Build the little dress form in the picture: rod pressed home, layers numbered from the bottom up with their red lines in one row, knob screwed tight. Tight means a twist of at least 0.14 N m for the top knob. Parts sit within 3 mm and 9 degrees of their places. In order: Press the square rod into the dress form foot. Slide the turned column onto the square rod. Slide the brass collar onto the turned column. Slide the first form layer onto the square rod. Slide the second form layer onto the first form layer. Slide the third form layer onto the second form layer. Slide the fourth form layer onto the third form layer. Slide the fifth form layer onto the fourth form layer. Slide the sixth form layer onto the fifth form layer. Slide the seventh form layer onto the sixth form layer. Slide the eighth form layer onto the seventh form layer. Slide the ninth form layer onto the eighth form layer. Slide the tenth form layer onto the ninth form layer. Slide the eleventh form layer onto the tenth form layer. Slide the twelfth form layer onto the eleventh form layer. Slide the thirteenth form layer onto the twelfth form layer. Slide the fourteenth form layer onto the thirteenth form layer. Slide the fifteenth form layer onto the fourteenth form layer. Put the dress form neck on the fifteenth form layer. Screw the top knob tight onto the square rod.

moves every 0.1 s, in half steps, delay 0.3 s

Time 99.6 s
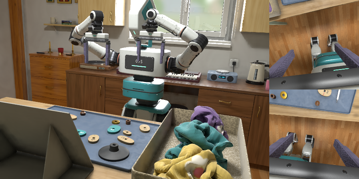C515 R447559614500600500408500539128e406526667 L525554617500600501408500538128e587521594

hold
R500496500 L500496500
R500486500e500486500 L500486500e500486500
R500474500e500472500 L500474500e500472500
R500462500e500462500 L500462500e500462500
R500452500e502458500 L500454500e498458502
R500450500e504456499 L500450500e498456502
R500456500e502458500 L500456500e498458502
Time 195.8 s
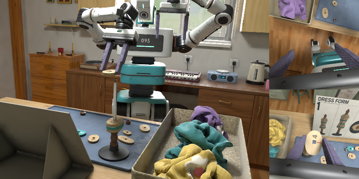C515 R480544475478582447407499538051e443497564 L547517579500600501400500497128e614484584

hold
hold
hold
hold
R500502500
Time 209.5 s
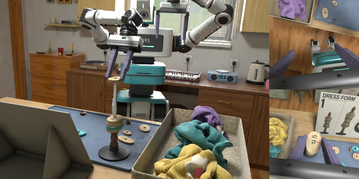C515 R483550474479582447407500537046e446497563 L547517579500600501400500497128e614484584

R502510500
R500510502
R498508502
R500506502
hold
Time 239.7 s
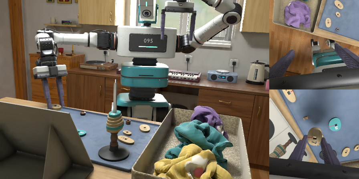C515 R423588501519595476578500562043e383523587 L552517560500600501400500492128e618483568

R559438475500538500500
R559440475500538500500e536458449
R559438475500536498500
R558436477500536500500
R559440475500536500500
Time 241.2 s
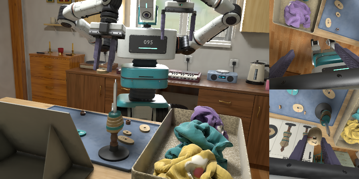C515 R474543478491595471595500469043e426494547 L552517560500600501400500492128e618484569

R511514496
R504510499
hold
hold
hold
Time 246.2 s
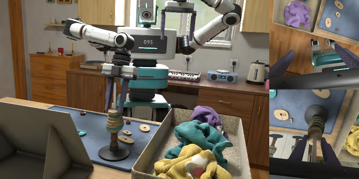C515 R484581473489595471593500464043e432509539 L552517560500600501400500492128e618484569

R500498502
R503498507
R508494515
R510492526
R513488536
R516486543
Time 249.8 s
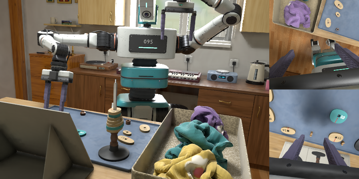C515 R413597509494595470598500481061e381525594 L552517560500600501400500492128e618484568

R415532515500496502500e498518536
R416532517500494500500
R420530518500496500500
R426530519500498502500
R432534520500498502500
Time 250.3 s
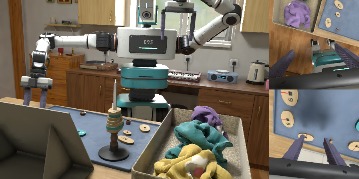C515 R389607514496595469599500486061e380529606 L552517560500600501400500492128e618484569

R436536518
R447538514
R460538510500498500500
R475536504
R485534504
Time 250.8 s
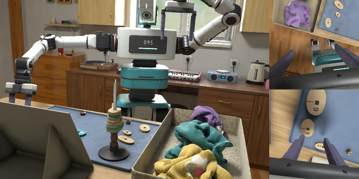C515 R370616519497595469599500488061e380531611 L552517560500600501400500492128e618485569

R496526499
R500520500
R500510500
hold
hold
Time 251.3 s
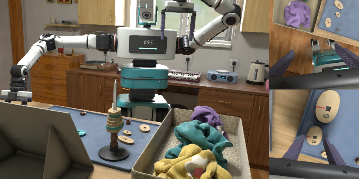C515 R365625519497595469599500489061e380530608 L552517560500600501400500492128e618485569

R500500500500500500477
hold
hold
hold
hold
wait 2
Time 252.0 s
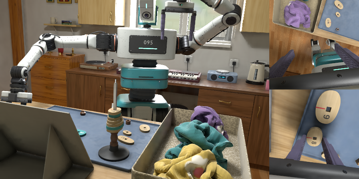C515 R365626520497595469599500489047e380530607 L552517560500600501400500492128e618485569

hold
R500492500
R500482500
R500468500
R502456498
R510442498
R521434493500502500500
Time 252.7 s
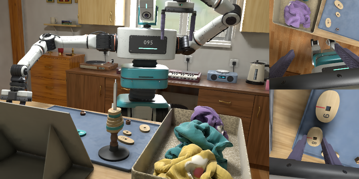C515 R365623520497595469599500489046e380530608 L552517560500600501400500492128e618485569

R537432485500504500500
R554434478500504500500
R567438474502504500500
R574444469502504500500
R576446465500506500500
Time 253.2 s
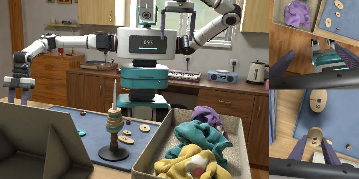C515 R371606517496595469599500487046e380530612 L552517560500600501400500492128e618485569

R579446464500506500500
R580448466500506498500
R582450468500506498500
R580450470500504500500e509474445
R578450470500504500500
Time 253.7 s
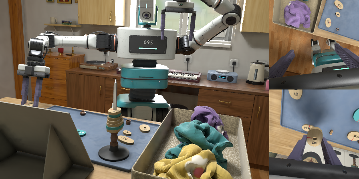C515 R392590508494595470598501482046e380528604 L552517560500600501400500492128e618485569

R580450468500506498500e518468438
R582450470500506498500
R582448470500506500500
R583452473500506500500e533464434
R584450471500504500500
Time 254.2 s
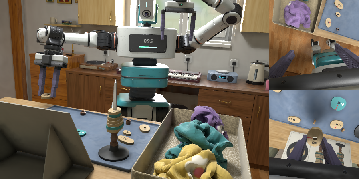C515 R414576500493595470597500477046e383522588 L552517560500600501400500492128e618483568

R582448468500504500500
R580450466500506500500
R578452466498506500500
R580452466498504500500
R580452470500504500500e565460449
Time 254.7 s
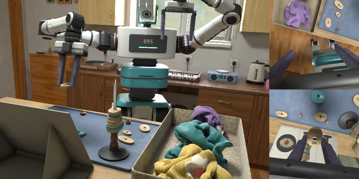C515 R437562492491595471596500472046e393512569 L552517560500600501400500492128e618484568

R577456472500506500500
R575460471
R578468470498504498500
R578474470
R573486471498502500500
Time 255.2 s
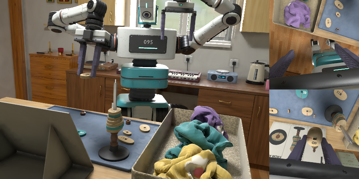C515 R458550483489595471594501467046e410502554 L552517560500600501400500492128e618484569

R569496472498502500500
R558506477498502500500
R545510483
R526512488
R509512493500500500500
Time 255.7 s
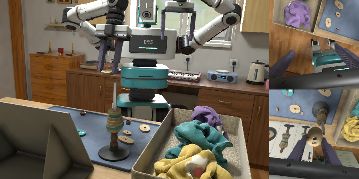C515 R479545475489595471593500464046e429497544 L552517560500600501400500492128e618484569

R500508498
hold
hold
R502500500
R502502500
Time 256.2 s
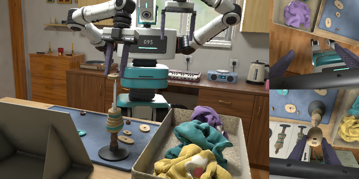C515 R483548473489595471593500464046e435498541 L552517560500600501400500492128e618484569

R502504500
R502506500
R502508500
R502510500
R502510500
R500510500
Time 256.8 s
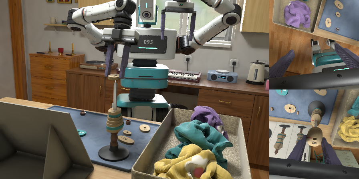C515 R484549473489595471593500464046e435498541 L552517560500600501400500492128e618484569

R500508500
R498508500
R498508500
R500510500500502500500
R500510500
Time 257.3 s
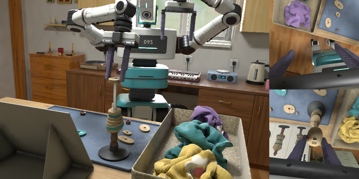C515 R484551473489595471593500464046e435500541 L552517560500600501400500492128e618484569

R500508500
R500508500
R500508500
R502508500
hold
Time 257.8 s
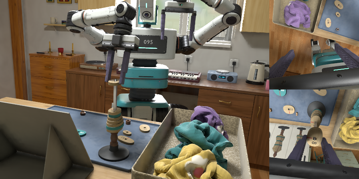C515 R484554473489595471593500463046e435501541 L552517560500600501400500492128e618484569

hold
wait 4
R502500502
hold
R502500500
hold
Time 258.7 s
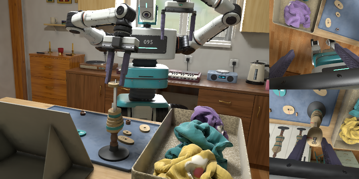C515 R484555473488595471593500463046e434501540 L552517560500600501400500492128e618484569

hold
R502504500
R502508500
R502514500
R500520500
R500528500
R500536502
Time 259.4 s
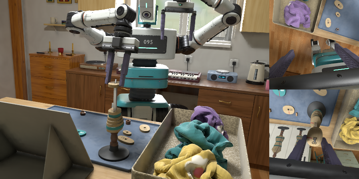C515 R484556473488595471593500463046e434501540 L552517560500600501400500492128e618484569

R500540502
R500542502e494512499
R500546502
R500546502
R500542500
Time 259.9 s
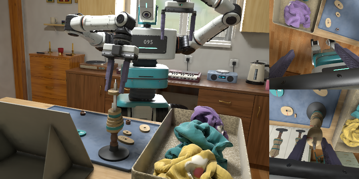C515 R484564473488595471593500463046e433505540 L552517560500600501400500492128e618484569

R500536500
R500530500
R500522500
R500516500
R500508500
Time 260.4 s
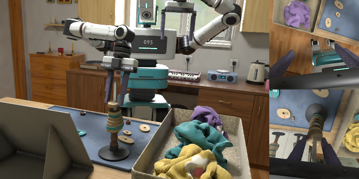C515 R484575473488595471593500463046e432509539 L552517560500600501400500492128e618484569

hold
R500500500
hold
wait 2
R500500500500500500537
hold
